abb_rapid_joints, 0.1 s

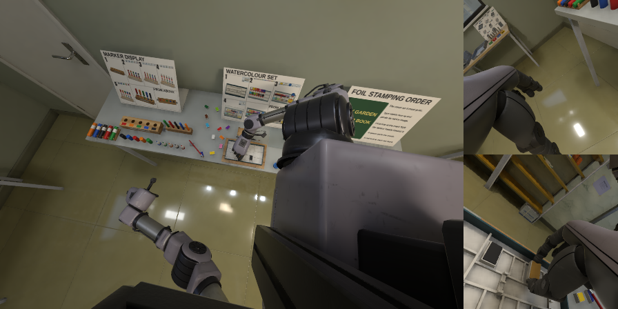R joints -42 45 107 94 -45 -105, 180 -334 32, 20 12 -97, 18 97 16, 13, tips 15 27 124, 22 66 125, 5 45 63, -12 43 56, -28 40 51. L joints 34 -17 40 154 40 -160, 622 -23 60, 0 0 -100, -100 0 0, 96, tips 15 12 123, 26 -105 124, 5 -106 125, -16 -106 122, -40 -102 103. Torso joints 653. Base. Camera 170 -51 887, 6 -31 -95, -98 -19 0
T_ROB_R: MoveAbsJ [-42.5,45.3,107.2,94.3,-44.9,-104.9], vmax, fine, tool0;
T_ROB_R: g_MoveTo 13.3;
T_ROB_R: Set_thumb [14.6,26.9,124.4];
T_ROB_R: Set_index [22.2,65.9,125.3];
T_ROB_R: Set_middle [5.0,44.6,62.5];
T_ROB_R: Set_ring [-11.8,43.2,55.6];
T_ROB_R: Set_little [-27.7,40.1,50.8];
T_ROB_L: MoveAbsJ [34.5,-16.7,40.0,153.6,40.4,-160.1], vmax, fine, tool0;
T_ROB_L: g_MoveTo 96.0;
T_ROB_L: Set_thumb [15.0,12.0,123.1];
T_ROB_L: Set_index [25.9,-105.4,124.4];
T_ROB_L: Set_middle [5.0,-106.2,125.3];
T_ROB_L: Set_ring [-16.1,-106.3,121.7];
T_ROB_L: Set_little [-39.7,-102.0,103.2];
Set_torso [653.1];
Set_base [0.0,0.0,0.0];

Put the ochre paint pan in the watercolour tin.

T_ROB_R: MoveAbsJ [-42.1,44.7,106.6,93.6,-45.4,-104.8], vmax, fine, tool0;
T_ROB_R: g_MoveTo 0.0;
T_ROB_R: Set_thumb [17.3,40.4,121.3];
T_ROB_R: Set_index [21.2,53.1,121.6];
T_ROB_R: Set_ring [-11.6,43.3,55.6];
T_ROB_R: Set_little [-27.5,40.2,50.8];
Set_base [0.0,0.1,0.0];
